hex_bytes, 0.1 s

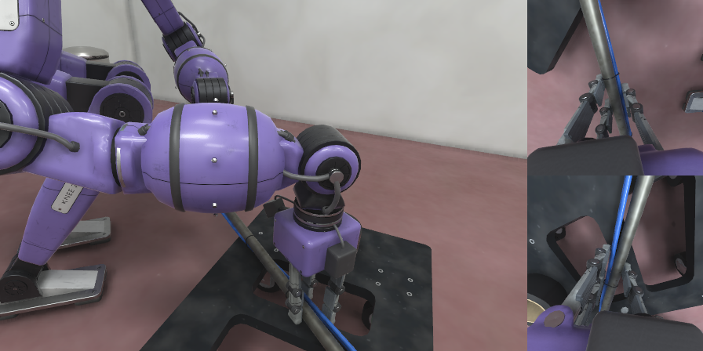R 78 398 341, 1 100 0, -86 1 -51, 29. L -107 398 663, 0 100 1, -88 0 -48, 25. Camera 555, 1 45 89, 100 -3 0

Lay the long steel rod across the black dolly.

7FE8058048078087FF76C7FE7FF8058018058087D4
